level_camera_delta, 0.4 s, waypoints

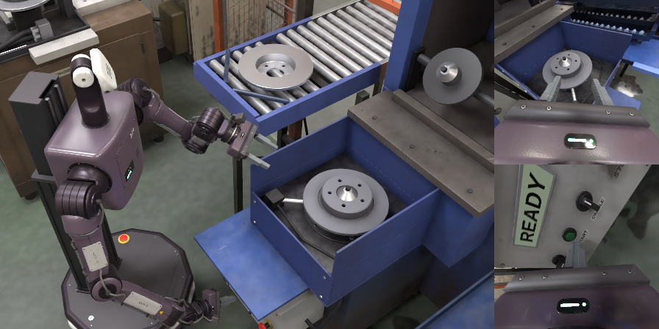R -62 1780 1028, 75 42 52, -1 79 -62, 0. L 63 1169 1160, 84 48 -23, -36 21 -91, 60. Camera 2149, 0 72 69, 100 0 0

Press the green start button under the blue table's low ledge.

R520507514500500500500 L500500500500500500501
